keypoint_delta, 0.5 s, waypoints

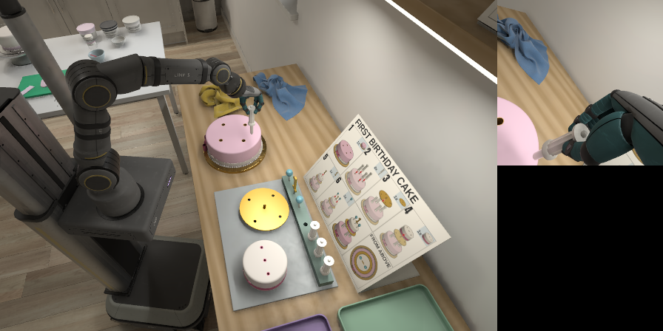R -19 655 775, 0 100 -1, 89 0 45, 10, tips 13 27 105, 18 50 106, 4 49 105. Base. Camera 882, -3 77 63, 100 4 0

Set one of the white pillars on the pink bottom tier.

R471519576508500504488500497t501510497i499491497m500497499
